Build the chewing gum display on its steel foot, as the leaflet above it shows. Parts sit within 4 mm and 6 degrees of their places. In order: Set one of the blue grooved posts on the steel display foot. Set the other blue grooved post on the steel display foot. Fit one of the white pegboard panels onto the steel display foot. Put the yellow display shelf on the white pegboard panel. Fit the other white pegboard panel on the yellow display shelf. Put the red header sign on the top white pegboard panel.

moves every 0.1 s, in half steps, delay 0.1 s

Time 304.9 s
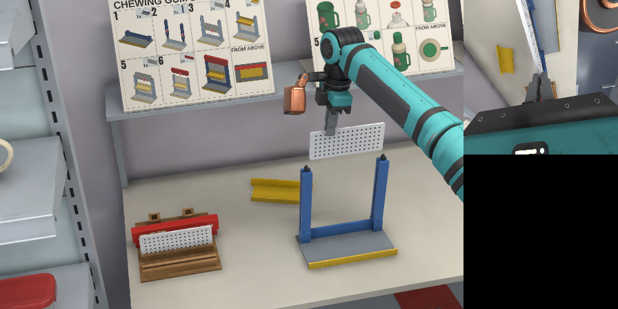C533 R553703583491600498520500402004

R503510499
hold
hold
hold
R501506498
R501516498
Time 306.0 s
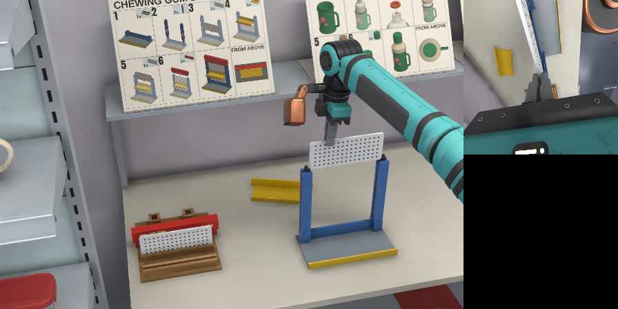C533 R553712583492600498520500402004

R503560499
R503576499
R501584496
R501590496
R501590496
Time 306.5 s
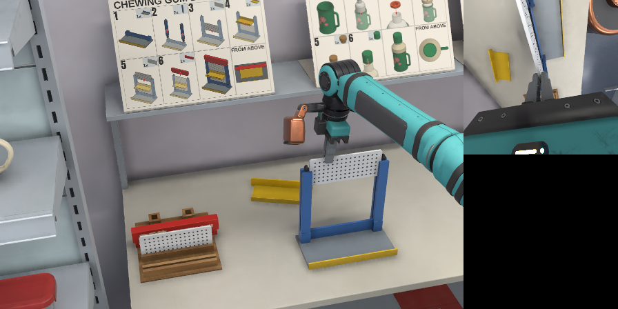C533 R553726584492600498520500402004

R501590498
R503590499
R503590499
R503588499
R501578498
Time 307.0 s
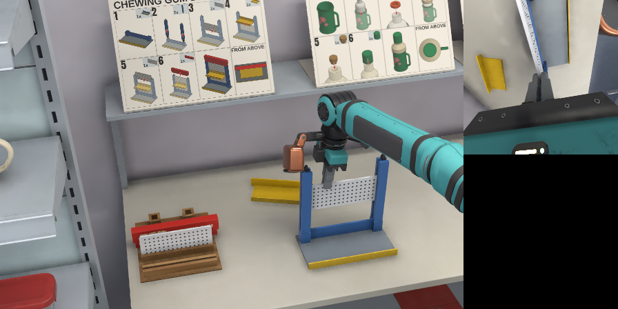C533 R553747583492600498520500402004

R501566496
R501548496
R501530496
R501516498
R501506498
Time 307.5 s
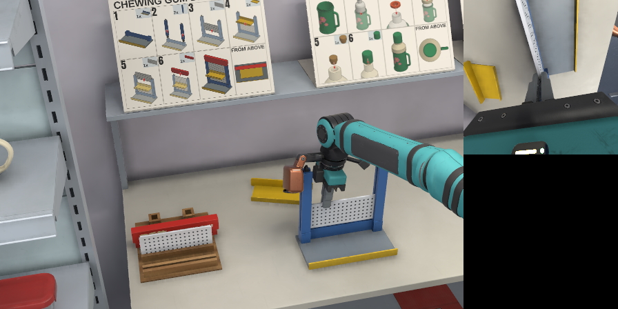C533 R553761583492600498520500402004

hold
hold
R501504498500500500529
hold
hold
hold
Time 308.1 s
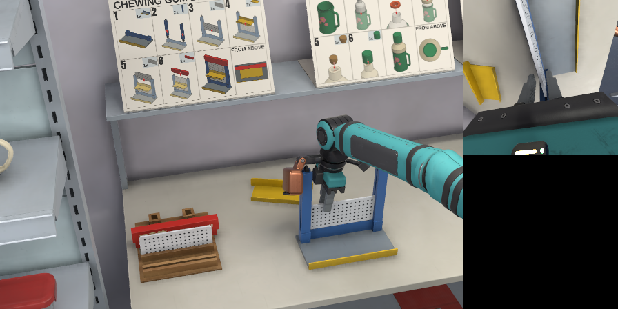C533 R553762583492600498520500402033

R503484497
R501464498
R501436498
R499410497
R501396496
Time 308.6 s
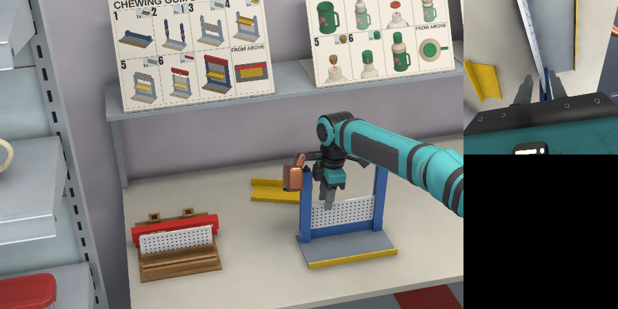C533 R553758583492600498520500402033

R501392498
R501404503
R498426512
R493460527499504504500
R486498548497510508500
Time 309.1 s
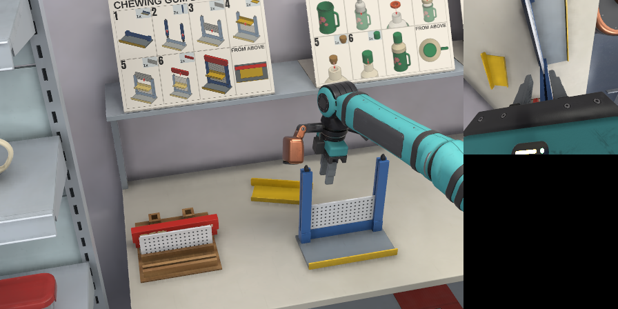C533 R552737584492600498520500402033

R480536567497520514500
R470564583498528518500
R464582587498534525500
R461590586499536527500
R458594583502536526500
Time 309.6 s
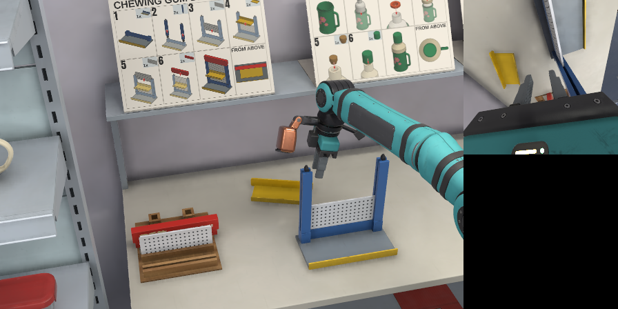C533 R547744599481598498505499400033

R452596581503532524500
R445596576503524518500
R440598573
R433594568
R426586570
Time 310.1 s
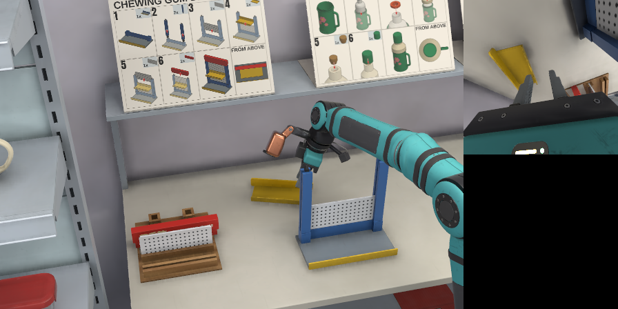C533 R536766617467594504484498401033

R421570577
R421552590
R425530597
R437510599
R452496587
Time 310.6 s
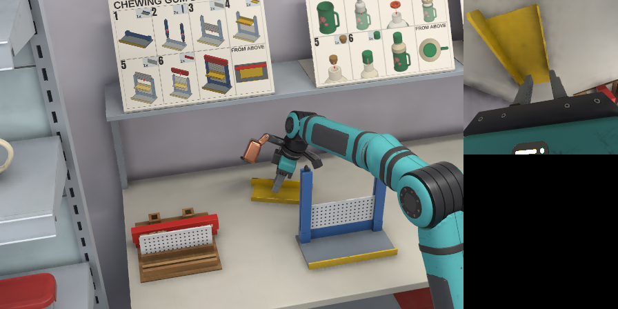C533 R519781635467594504484498401033

R470490566
R482492542
R491494520
R497496509
R499496502
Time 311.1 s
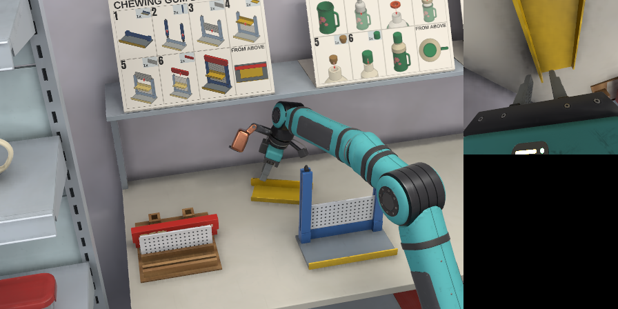C533 R512780649467594504484499401033

hold
hold
R496512499
R489528501502500501500
R485538501
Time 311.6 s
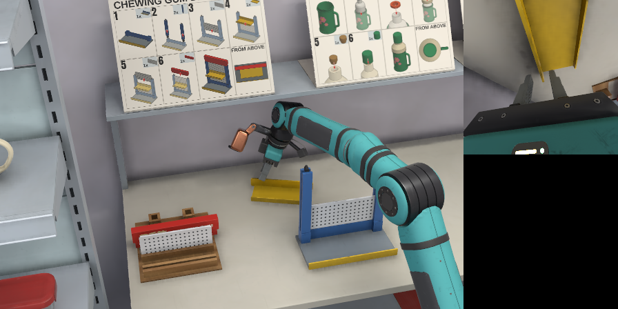C533 R512782649466594505484499401033

R487534500502500501479
R492520499
R496510499
hold
hold
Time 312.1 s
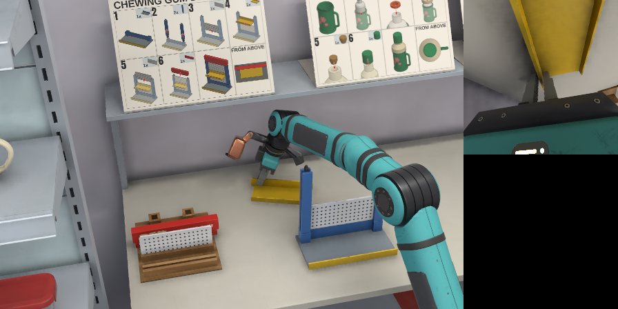C533 R509788650466594505484500401012

R501496498500500500488
hold
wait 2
R503494497
R503480497
R503464497
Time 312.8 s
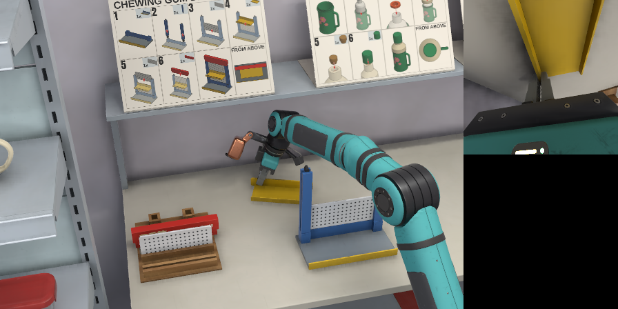C533 R509788650466594505484500401005

R503464499
hold
hold
R501496498
hold
R502494494
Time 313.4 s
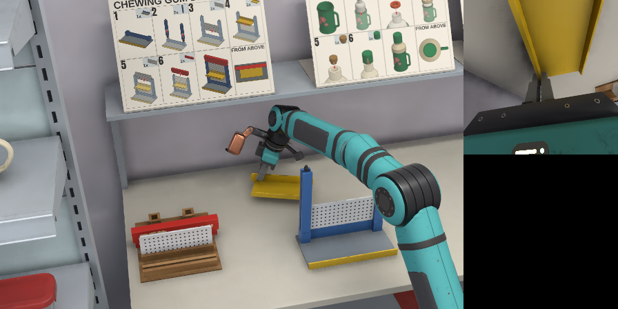C533 R509784650466594505484500401005

R500490481
R500484462
R503476429
R507470403
R513452391
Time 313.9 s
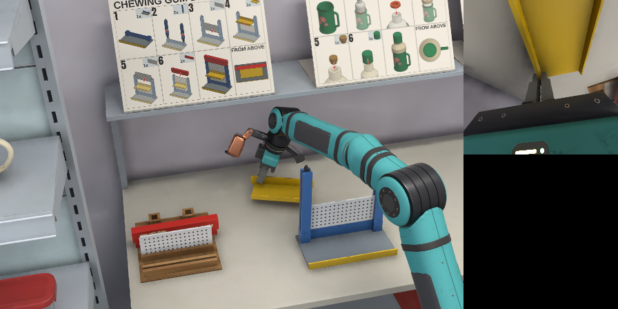C533 R509782642466594505484500401005

R519430393
R526406410
R527390425498498499500
R530380441498492499500
R532376449498482499500
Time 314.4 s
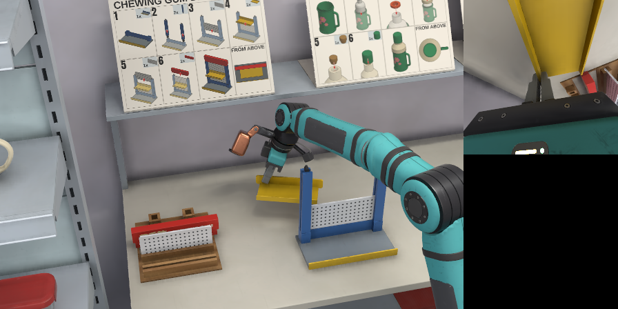C533 R514765622466594505485500401005

R535374453498474499500
R534374454498468499500
R536372455500466500500
R538372456500466500500
R545374454500468500500
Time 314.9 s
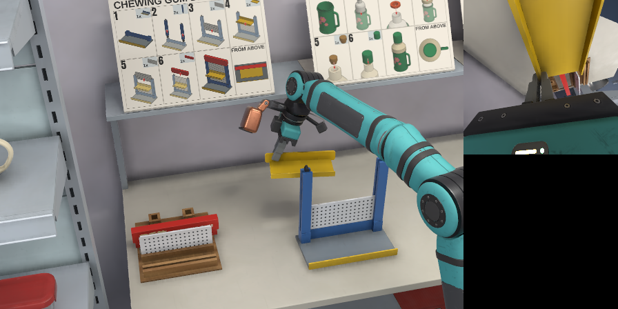C533 R521738612466594498505500400005

R548374451498472499500
R554380444
R558388439
R566404427
R572424418501498498500
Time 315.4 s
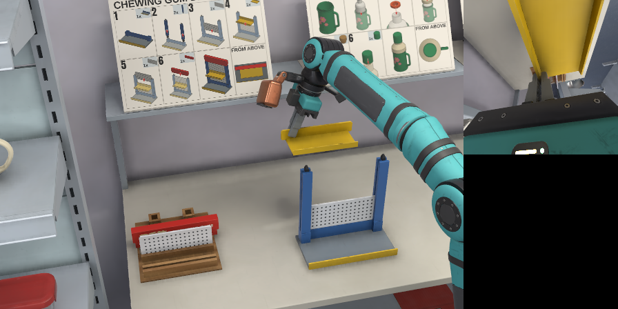C533 R532713601466594493520500402005

R570454416
R564484422
R553522437
R541548453
R527558469
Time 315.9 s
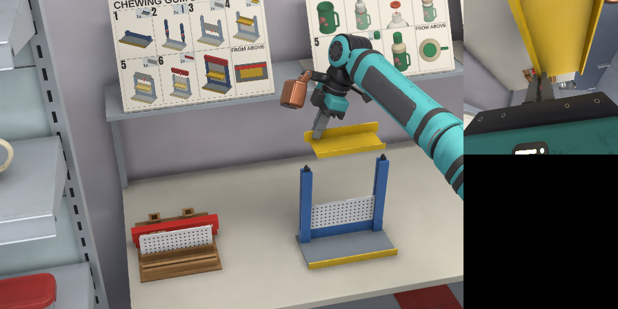C533 R545708585467594493520500402005

R516556482
R507544492
R503532497500500500500
R501518498
R501510496
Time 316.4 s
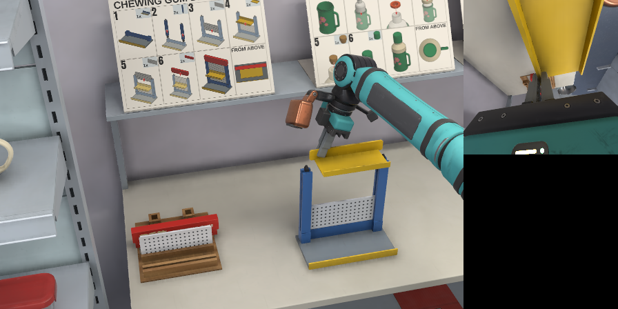C533 R547719582467594493520500402005

hold
hold
hold
R501506498
R501516498
R501524498
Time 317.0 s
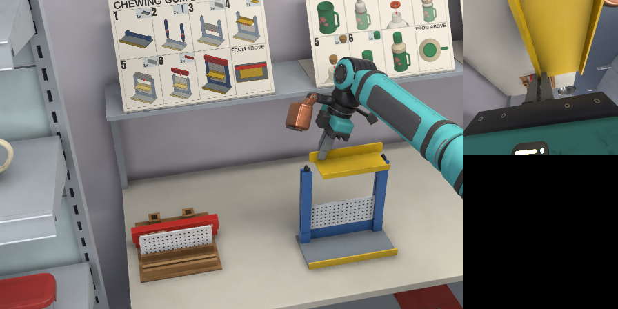C533 R547720582467594493520500402005

R501528496
R501530496
R501534496
R501540498
R501546498
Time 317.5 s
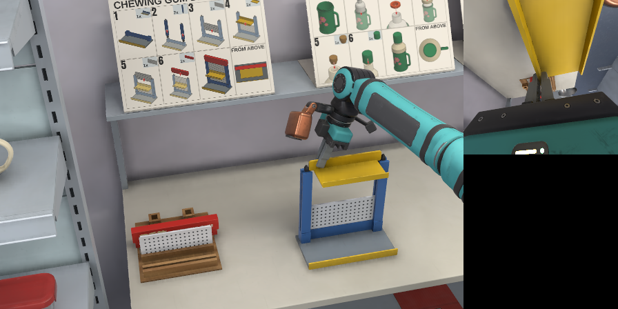C533 R547727582467594493521500402005

R501560498
R501574496
R503584497
R503584497
R503574499
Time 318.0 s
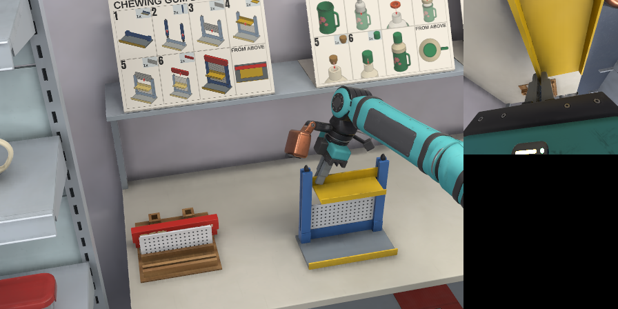C533 R547742582467594493521500402005

R503562499
R503544499
R503528497
R503516497
R503508499
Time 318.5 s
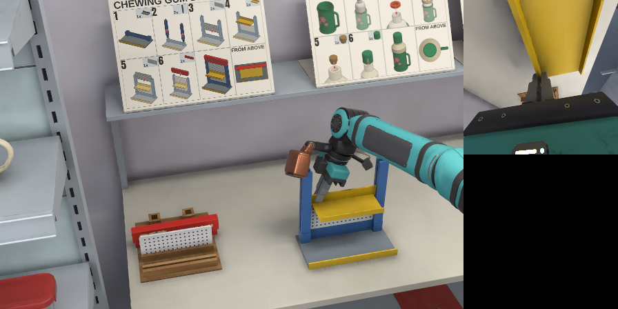C533 R547755582467594493520500402005

hold
hold
R501504498500500500529
hold
hold
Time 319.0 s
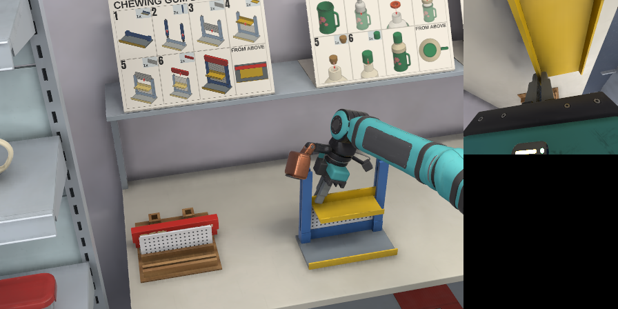C533 R547756582467594493520500402005

hold
R503484497
R503464497
R503436499
R501412498
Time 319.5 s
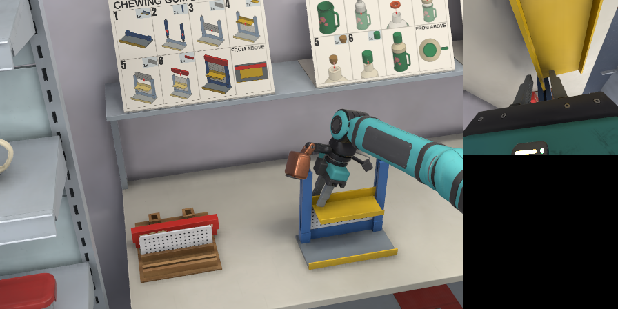C533 R547755582467594493520500402034

R501406496
R505414491
R515436475
R529458451
R529478432
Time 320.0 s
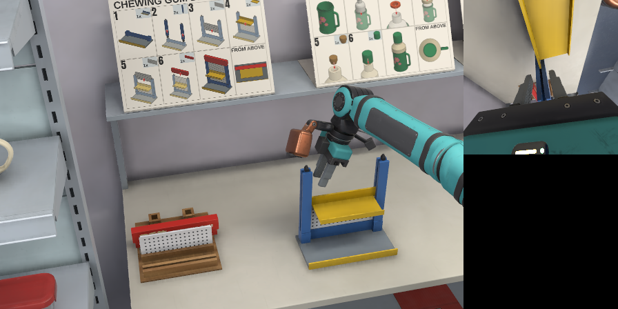C533 R548738581467594493520500402034

R518490422
R485500425
R446502434
R410504449
R385506466
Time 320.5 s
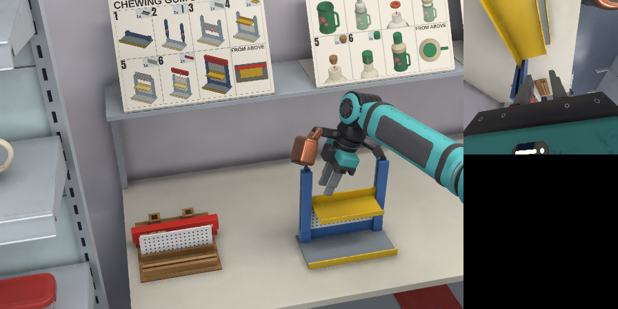C533 R548735566467594493520500402034

R371510482499500502500
R365512495499500504500
R362514502498500506500
R363518507499500508500
R363520511499500508500
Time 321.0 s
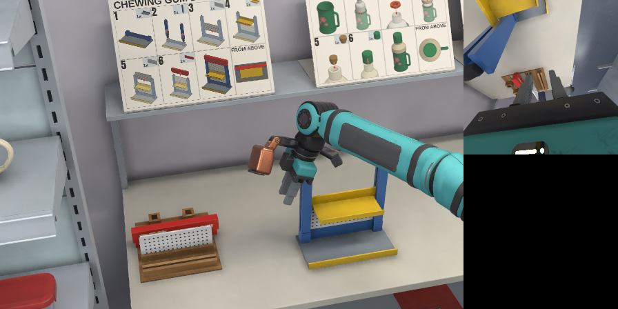C533 R521738563466594492520499402034

R367522514499500510500
R368526517
R369528519499500508500
R369532519499500508500
R368536521499500508500
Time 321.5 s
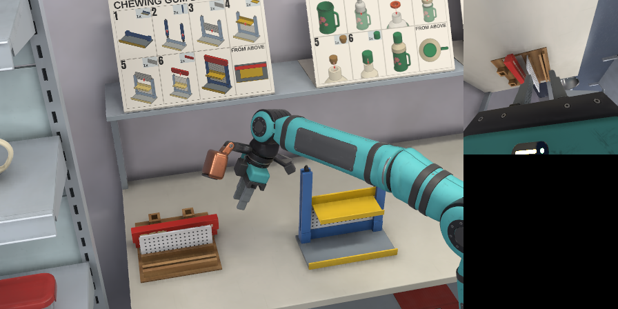C533 R491744566462592491520499402034

R371542520499500508500
R375550521
R384558518
R399564513
R422560506
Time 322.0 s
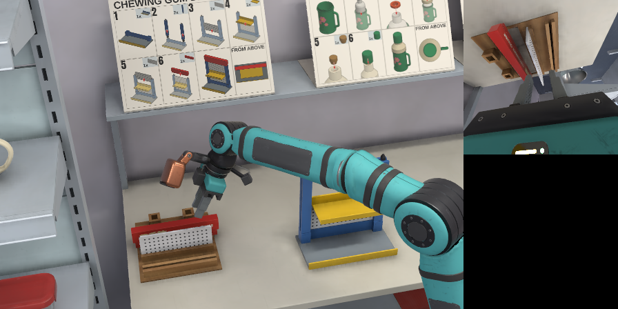C533 R464754571458590491520499402034

R449548502
R471534499
R486518497
R494508498
hold
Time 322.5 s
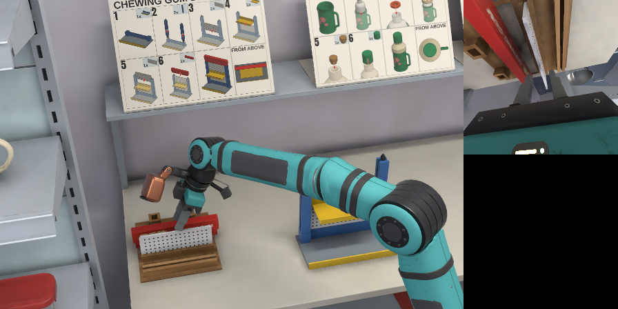C533 R452764571458590491520500402034

hold
hold
R493516496
R484534492
R478548490
R478544490500500500479
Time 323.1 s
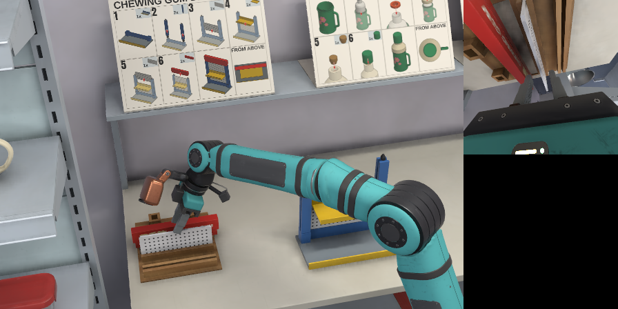C533 R450768571458590491520500402034

R485530493
R491518495
hold
hold
hold
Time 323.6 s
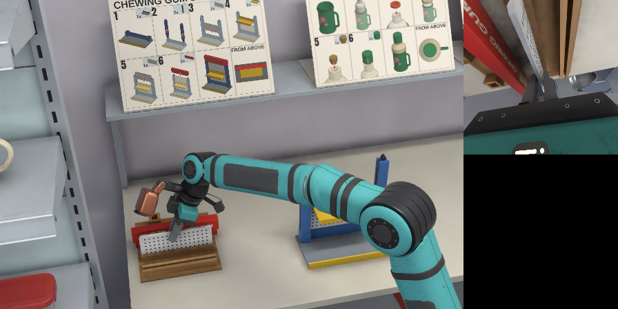C533 R447775570458590491520500402013

R501496496499500502488
hold
hold
hold
R501486498
R501466498
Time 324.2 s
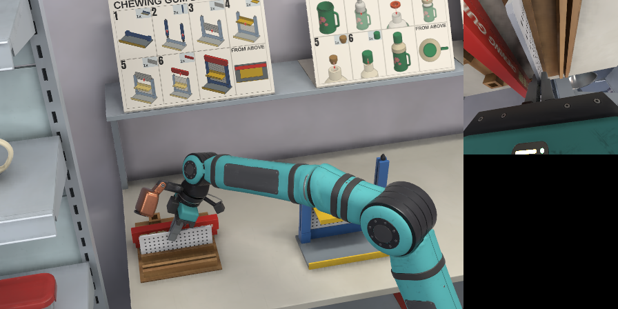C533 R447775570457590491520499402005

R503446499
R503436499
R503446499
R501468498
R501484498
